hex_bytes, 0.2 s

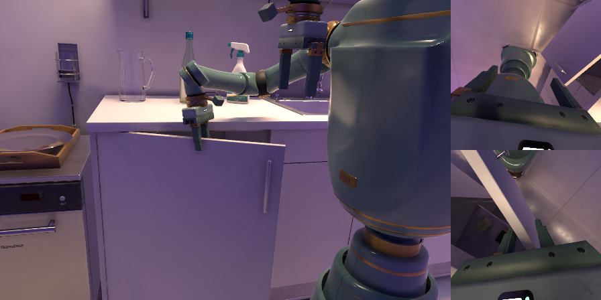R -58 275 949, 15 98 -8, -42 -1 -91, 39. L 147 58 662, 0 100 0, -25 0 97, 110. Camera 1132, 1 29 96, 100 -5 0

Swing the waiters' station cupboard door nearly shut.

7D77617FE81B7E678FB057FD804800800800800000
